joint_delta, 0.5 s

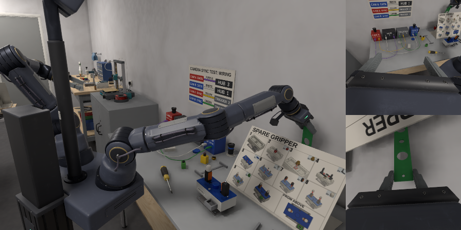R joints 58 55 77 33 92 -59 -166, 596 -738 1162, 55 -46 -70, 65 76 1, 48. L joints 25 -31 -29 113 38 86 77, 251 339 1284, 69 -58 -43, -66 -75 -5, 110. Torso joints 590. Base. Camera -445 -787 1497, 78 55 -30, 58 -81 0

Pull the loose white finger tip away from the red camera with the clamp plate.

R481525494460500502475490 B500500500
